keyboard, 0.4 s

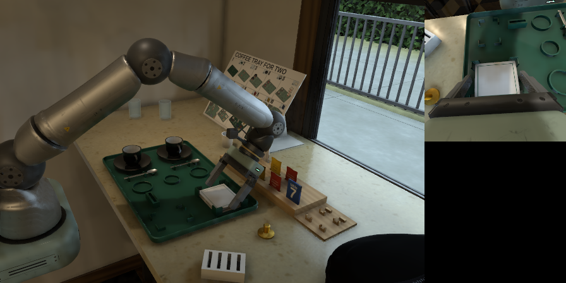R 43 536 809, -56 76 -33, -50 0 86, 110. Base. Camera 566, 1 43 90, 100 -3 0

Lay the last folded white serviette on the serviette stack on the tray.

> r10
